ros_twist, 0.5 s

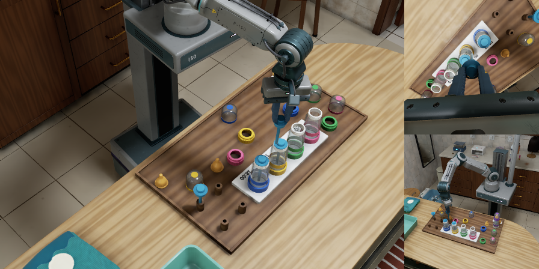R 629 -152 283, 0 0 -100, -56 -83 0, 21. Base. Camera 1181 -906 1260, -49 43 -76, 65 76 1

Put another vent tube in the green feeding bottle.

twist: {linear: {x: -0.034, y: 0.209, z: -0.017}, angular: {x: 0.00, y: 0.00, z: 0.00}}
gripper: {position: 0.012}
cmd_vel: {linear: {x: 0.000, y: 0.000}, angular: {z: 0.000}}
